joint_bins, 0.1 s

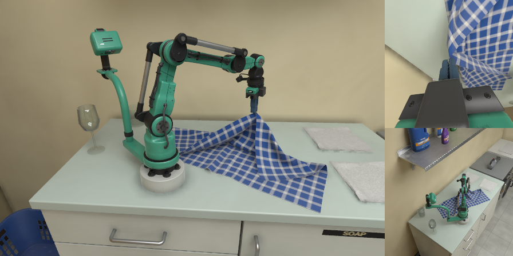R joints 12 17 104 4 83 64, 368 -69 168, 14 3 -99, -96 -23 -14, 2. Camera -315 -536 484, 57 69 -44, 77 -64 -2

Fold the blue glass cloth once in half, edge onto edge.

124 141 133 131 117 136 4
